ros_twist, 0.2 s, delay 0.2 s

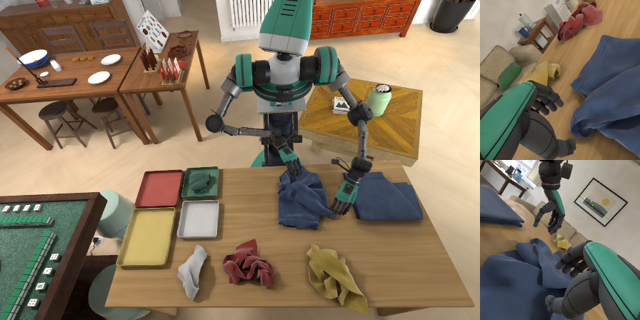R 431 40 85, 47 22 -85, 77 36 52, 46, tips 15 16 124, 21 77 126, 4 77 125, -13 77 122, -28 79 109. L 629 199 87, 6 -6 -100, -82 57 -8, 56, tips 15 -11 124, 21 -82 126, 4 -82 125, -12 -82 122, -27 -85 109. Base. Camera 1131 -152 1108, -61 -8 -79, -1 100 -9

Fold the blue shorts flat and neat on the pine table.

right_twist: {linear: {x: 0.000, y: 0.000, z: 0.000}, angular: {x: 0.00, y: 0.00, z: 0.00}}
right_gripper: {position: 0.048}
right_thumb: {thumb_x: 0.000, thumb_y: -0.010, thumb_z: 0.000}
right_index: {index_x: 0.000, index_y: 0.010, index_z: 0.000}
right_middle: {middle_x: 0.000, middle_y: 0.010, middle_z: 0.000}
right_ring: {ring_x: 0.000, ring_y: 0.010, ring_z: 0.000}
right_little: {little_x: 0.004, little_y: 0.007, little_z: -0.004}
left_twist: {linear: {x: 0.002, y: 0.001, z: -0.001}, angular: {x: 0.00, y: 0.00, z: 0.00}}
left_gripper: {position: 0.058}
left_thumb: {thumb_x: -0.001, thumb_y: 0.009, thumb_z: 0.000}
left_index: {index_x: 0.000, index_y: -0.009, index_z: 0.000}
left_middle: {middle_x: 0.000, middle_y: -0.009, middle_z: 0.000}
left_ring: {ring_x: 0.000, ring_y: -0.014, ring_z: 0.000}
left_little: {little_x: -0.001, little_y: -0.018, little_z: 0.000}
cmd_vel: {linear: {x: 0.000, y: 0.000}, angular: {z: 0.00}}
